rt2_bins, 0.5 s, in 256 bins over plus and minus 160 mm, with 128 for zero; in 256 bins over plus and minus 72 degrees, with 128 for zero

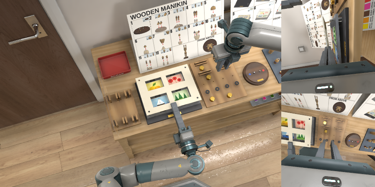R 629 -274 168, 0 0 -100, 1 -100 0, 22. L 553 -48 76, 100 0 -6, -6 0 -100, 2. Base. Camera 218 136 1233, 35 -5 -94, -28 -96 -5

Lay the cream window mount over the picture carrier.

0 128 128 128 128 128 128 211 128 127 122 128 128 128 255 128 128 128
